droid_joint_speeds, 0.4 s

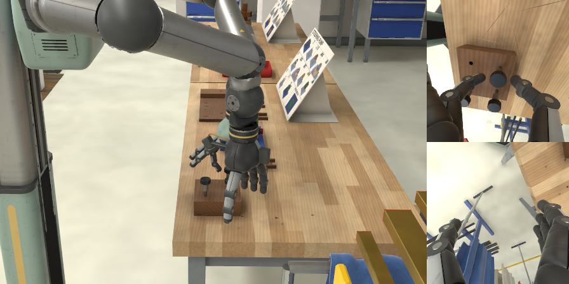R joints 102 58 -122 109 -66 -1 74, 476 -336 190, 1 3 -100, 43 90 3, 122, tips 0 -71 144, 23 69 147, 0 69 147, -23 69 147. L joints 83 6 -114 85 -65 1 -8, 458 -3 100, -10 0 -99, 99 5 -10, 40, tips 0 30 145, 23 -102 129, 0 -28 147, -23 -102 129. Torso joints 922. Base. Camera 415 -1407 806, 0 91 -41, 100 1 1

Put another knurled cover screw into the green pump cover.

[0.00, 0.00, 0.00, 0.00, 0.00, 0.00, 0.00, 0.03, 0.000, 0.000, 0.000, 0.000, 0.000, 0.000, 0.000, 0.000, 0.000, 0.000, 0.000, 0.000, 0.00, 0.01, 0.00, 0.01, 0.00, -0.01, 0.00, 0.68, 0.000, 0.000, 0.000, 0.000, 0.000, 0.000, 0.000, 0.000, 0.000, 0.000, 0.000, 0.000, 0.000, 0.000, 0.000, 0.000]
